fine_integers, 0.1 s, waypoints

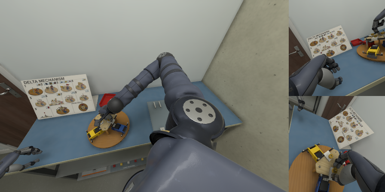R 463 -202 128, 1 -1 -100, 100 5 0, 21, tips 15 29 125, 24 64 125, 6 65 125, -10 40 66, -21 39 59. L 613 144 101, -1 -47 -88, -68 65 -34, 20, tips 15 -30 124, 21 -64 126, 4 -64 125, -12 -65 122, -27 -67 110. Base. Head -55 46. Camera 96 -66 665, 40 -58 -72, -82 -57 0
46344,-20210,12792,21520,22734,-60,2098,1482,2860,12474,2374,6429,12482,625,6487,12527,-996,4017,6615,-2122,3916,5942,61271,14375,10073,10464,-26883,6652,1981,1511,-2956,12440,2097,-6440,12555,407,-6436,12498,-1245,-6473,12168,-2747,-6682,10959,0,0,0,-9679,7981

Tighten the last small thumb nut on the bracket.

46340,-20284,12783,21556,22711,-32,1284,1483,3461,12473,2374,6179,12582,625,6036,12527,-1001,4033,6614,-2088,3898,5946,61246,14363,10185,10505,-26879,6687,1866,1509,-2965,12440,2093,-6408,12562,407,-6309,12497,-1248,-6628,12170,-2739,-6750,10955,8,1,5,-9599,7992
